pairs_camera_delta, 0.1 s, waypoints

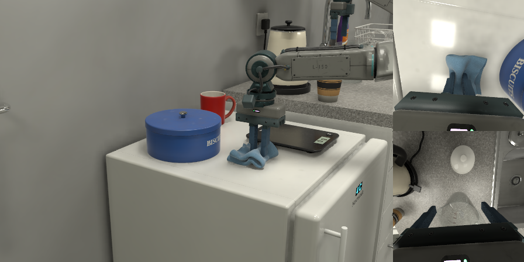R 541 -366 1716, 1 95 31, 58 -26 78, 110. L 155 48 1120, 0 95 31, -85 -16 50, 17. Camera 425, -1 -95 -31

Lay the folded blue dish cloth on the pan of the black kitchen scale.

R: position x=-1 y=+0 z=+0 | L: position x=+9 y=-58 z=+1 rotation rx=+0.1 ry=+0.6 rz=-0.1 grip=-4
